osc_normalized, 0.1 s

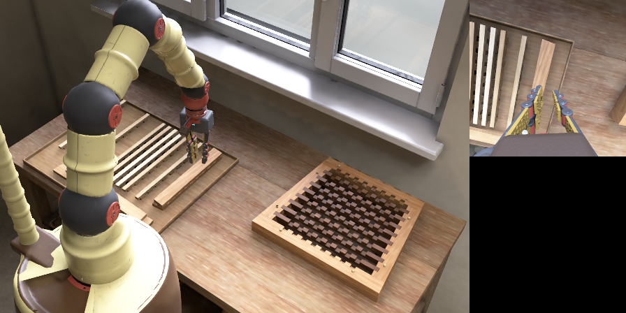R 561 129 113, 1 -1 -100, 26 -97 1, 23. Base. Camera -485 -761 1388, 59 43 -68, 58 -81 0

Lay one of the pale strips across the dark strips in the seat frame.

[-0.038, 0.122, -0.005, 0.003, 0.002, -0.086, 0.65, 0.000, 0.000, 0.000]
